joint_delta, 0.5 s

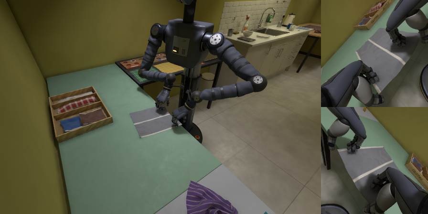R joints 21 14 -78 116 -9 -97 74, 324 37 21, -5 1 -100, 100 6 -5, 42, tips 13 -1 124, 21 55 125, 4 56 125, -13 57 122, -28 77 110. L joints 41 65 -83 121 33 -39 34, 383 193 21, -5 2 -100, -76 64 5, 37, tips 14 -3 124, 21 -55 125, 4 -55 125, -12 -56 122, -28 -76 109. Torso joints 756. Base. Camera 1058 568 732, -63 -48 -61, -62 78 2

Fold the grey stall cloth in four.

R498503496492499516499501t500500500i500501500m501501500r500500500l500501500 L498497497490501510491501t500500500i500500500m500500500r500500500l500500500 B500500500
